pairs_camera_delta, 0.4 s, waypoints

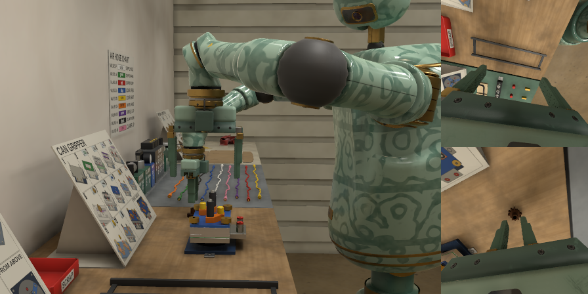R -83 152 1452, -1 99 11, 19 -11 98, 25. L -29 45 903, -1 99 10, 100 2 -4, 108. Base. Camera 384, 0 -99 -12

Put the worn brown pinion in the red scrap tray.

R: position x=-1 y=+33 z=+4 rotation rx=+0.1 ry=+0.3 rz=+0.0 | L: position x=+0 y=+0 z=-1 | base forward=+0 left=+0 turn_left=+0.0
